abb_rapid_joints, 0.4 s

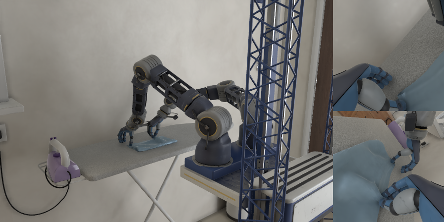R joints 33 85 74 80 -54 44 -51, 784 2 902, 6 3 -100, 17 98 4, 0, tips 13 37 103, 17 48 105, 3 44 104, -11 41 102. L joints 21 53 23 103 35 -21 -47, 804 167 896, 10 1 -99, -99 -8 -10, 46, tips 13 -10 105, 17 -69 106, 3 -69 105, -10 -69 102. Torso joints 600. Camera -619 1012 1498, 76 -60 -25, -62 -79 0
T_ROB_R: MoveAbsJ [33.4,84.6,74.0,80.3,-53.6,43.8,-51.1], vmax, fine, tool0;
T_ROB_R: g_MoveTo 0.0;
T_ROB_R: Set_thumb [12.9,36.9,103.1];
T_ROB_R: Set_index [17.1,47.9,105.4];
T_ROB_R: Set_middle [3.3,43.8,104.3];
T_ROB_R: Set_ring [-10.6,41.5,101.9];
T_ROB_L: MoveAbsJ [21.2,53.0,23.2,103.0,34.6,-21.3,-47.0], vmax, fine, tool0;
T_ROB_L: g_MoveTo 46.2;
T_ROB_L: Set_thumb [12.6,-10.1,104.5];
T_ROB_L: Set_index [17.4,-68.7,105.5];
T_ROB_L: Set_middle [3.1,-68.9,105.3];
T_ROB_L: Set_ring [-10.4,-69.0,102.1];
Set_torso [600.4];

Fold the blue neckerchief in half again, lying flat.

T_ROB_R: MoveAbsJ [33.1,85.2,73.7,79.5,-53.6,43.7,-51.6], vmax, fine, tool0;
T_ROB_R: Set_thumb [12.9,33.6,102.8];
T_ROB_R: Set_index [17.3,47.5,104.1];
T_ROB_R: Set_middle [3.3,48.5,104.5];
T_ROB_R: Set_ring [-10.6,48.1,102.9];
T_ROB_L: MoveAbsJ [21.5,53.3,23.5,103.1,34.2,-21.7,-46.9], vmax, fine, tool0;
T_ROB_L: g_MoveTo 47.9;
T_ROB_L: Set_thumb [12.4,-8.4,104.6];
T_ROB_L: Set_index [17.3,-68.9,105.5];
T_ROB_L: Set_middle [3.2,-69.1,105.3];
T_ROB_L: Set_ring [-10.4,-69.2,102.2];
